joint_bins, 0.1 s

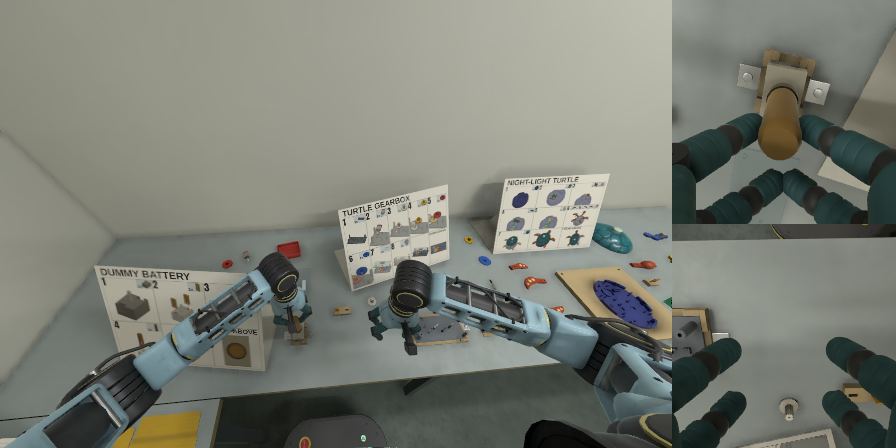R joints 31 50 -61 126 50 -93 -25, 332 -163 147, 0 0 -100, 0 100 0, 48, tips 19 -32 131, 19 32 131, -19 32 131, -19 -32 131. L joints 28 25 -53 101 37 -97 -24, 402 94 106, 0 -1 -100, -22 98 -1, 16, tips 18 14 131, 19 -18 131, -19 -6 128, -19 6 128. Torso joints 840. Base. Camera 134 -7 742, 70 -5 -72, -8 -100 0

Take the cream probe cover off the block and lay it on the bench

128 128 128 128 128 128 128 111 128 128 128 128 128 128 128 128 128 128 128 128 119 125 138 131 121 124 162 3 128 127 128 128 128 128 128 130 128 128 126 128 128 128 128 128
